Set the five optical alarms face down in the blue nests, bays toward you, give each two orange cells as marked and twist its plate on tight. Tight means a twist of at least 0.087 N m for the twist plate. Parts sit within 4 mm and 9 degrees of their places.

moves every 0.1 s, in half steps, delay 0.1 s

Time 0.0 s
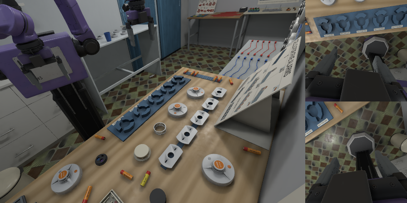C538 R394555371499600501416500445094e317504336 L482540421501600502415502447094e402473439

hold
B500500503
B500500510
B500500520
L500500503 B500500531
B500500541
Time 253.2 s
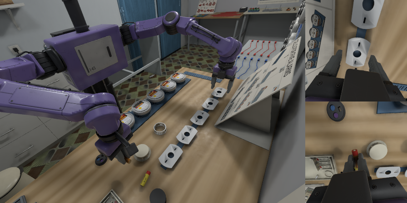C538 R463601313501600499555500584013e383522322 L577608407502600500424501564070e523531465

R503494568502542501500
R502500570502544501500
R505502569502546501500
R503502568500546500500
R506500568500546500500
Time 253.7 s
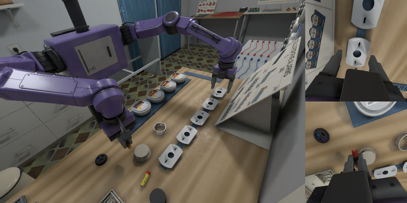C538 R464600326500600499576500565013e385518323 L577608407502600500424501564070e523531465

R506498568500546500500
R504498566500546500500e518476516
R502498567500546500500e518478516
R501498564500544500500
R503498565500544500500
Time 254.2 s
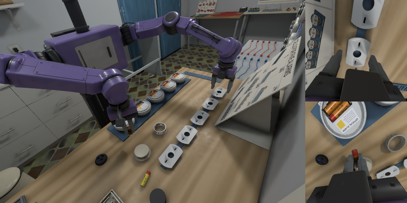C538 R464600340500600499593500537013e389512327 L577608407502600500424501564070e523532465

R504500564500546500500
R504500566500546500500
R503500568502546501500
R502500567500546500500
R501500564501546498500
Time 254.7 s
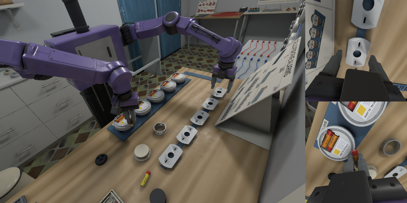C538 R465600355500600499600501502013e395505333 L577608407502600500424501564070e523532465

R501500564501546498500e525474530
R501498564501546498500
R503498565500544500500
R503498565500544500500
R503500565502546501500
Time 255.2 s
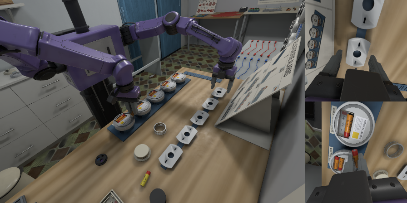C538 R465600367500600499596500473013e400500339 L577608407502600500424501564070e523532465

R504502566502546501500
R506502565500544500500
R505502562500540500500
R503502555500534500500e525484540
R500504546500524500500
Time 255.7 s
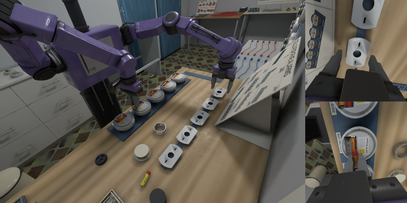C538 R466600381499600499583500444013e407494350 L577608407502600500424501564070e523532465

R500508536501514498500
R500508523
R501508516
hold
hold
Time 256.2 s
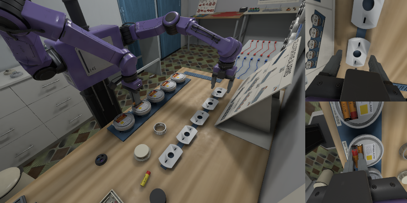C538 R467602387500600499578500437013e411493354 L577608407502600500424501564070e523532465

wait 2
R499502502
R499506502500502500500
R500508503
R500510503
R502510504500502500500
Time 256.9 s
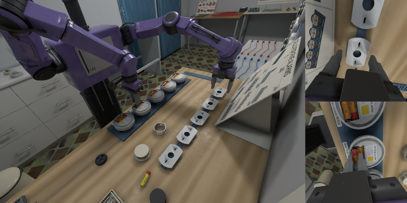C538 R467603387500600499577500437013e411493355 L577608407502600500424501564070e523532465

R500510503
R500508503
R500506500
hold
R500502500
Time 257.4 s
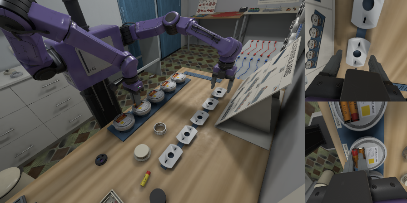C538 R467605388499600499577500436013e413493356 L577608407502600500424501564070e523532465

hold
hold
R500500500500500500515
R500500500500500500506
hold
hold
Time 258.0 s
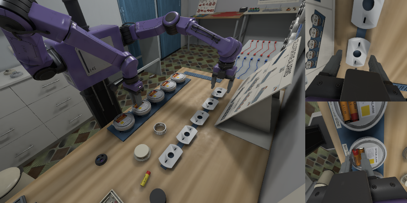C538 R467605388500600499577500436019e413494356 L577608407502600500424501564070e523532465

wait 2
R500496500
R500492500500500500496
R500490500
R500490500500500500493
R503492500
